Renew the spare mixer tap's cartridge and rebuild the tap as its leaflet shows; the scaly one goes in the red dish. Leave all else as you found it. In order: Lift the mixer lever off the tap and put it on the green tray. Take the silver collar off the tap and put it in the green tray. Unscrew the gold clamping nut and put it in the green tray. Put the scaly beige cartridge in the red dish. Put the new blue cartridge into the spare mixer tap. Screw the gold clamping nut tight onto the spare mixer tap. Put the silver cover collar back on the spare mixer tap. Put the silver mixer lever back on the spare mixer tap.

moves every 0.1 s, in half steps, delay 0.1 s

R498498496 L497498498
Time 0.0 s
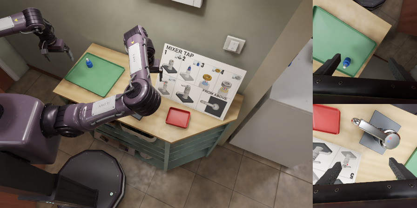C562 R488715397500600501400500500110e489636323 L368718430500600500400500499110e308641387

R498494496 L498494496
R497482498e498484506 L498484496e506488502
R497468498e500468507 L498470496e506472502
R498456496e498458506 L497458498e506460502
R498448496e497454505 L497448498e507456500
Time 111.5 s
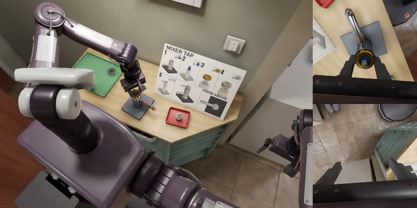C562 R604685292500600501415500553110e566607229 L470731386500600500416500446043e407623392

hold
hold
L496498500500498500517
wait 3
L498496500
L500478500
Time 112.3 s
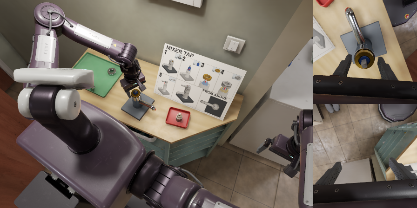C562 R603685292500600501415500553110e566607229 L470731386500600500416500445060e407623392

L500456500
L496442500
L490440504500498500504
L475460527500486500500
L458486550500474500500
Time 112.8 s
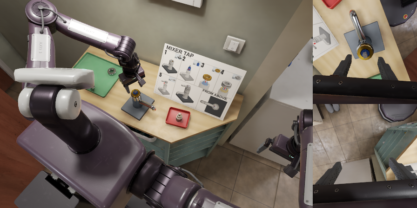C562 R604685292500600501415500553110e566607229 L470720387500600501417501444060e403617390

L447512567500468500500
L444530573500468500500
L444542573500462500500
L444548571500458500500e468550504
L444550571500458500500
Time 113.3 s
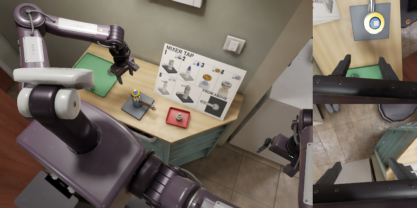C562 R603685292500600501415500553110e566607229 L456724405500600500438500422064e391622389

L444550571500460500503
L443548569502462500500e490534503
L443548567502462500504e490538503
L445548567502462500500e498538504
L447548567502462500503e506532506
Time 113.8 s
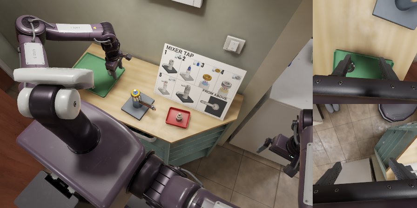C562 R603685292500600501415500553110e566607229 L441738424500600500472500404066e385634389

L449548567500464500500e517528511
L453544564500466500500
L462532548502472500500
L474520531502482500500e512528505
L485508515502490500500e504524502
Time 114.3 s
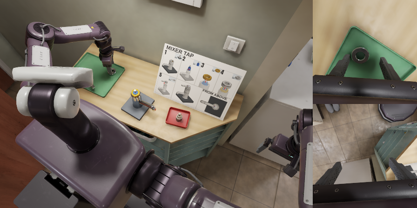C562 R603685292500600501415500553110e566607229 L427751443500600500507500400069e389644391

Le504508502
hold
hold
L500500498
hold
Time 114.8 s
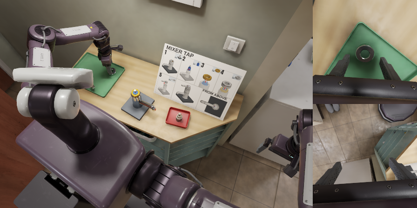C562 R603685292500600501415500553110e566607229 L426752444500600500510500400069e389644391

L500500498
hold
hold
L500524498
L498548498
L498550498
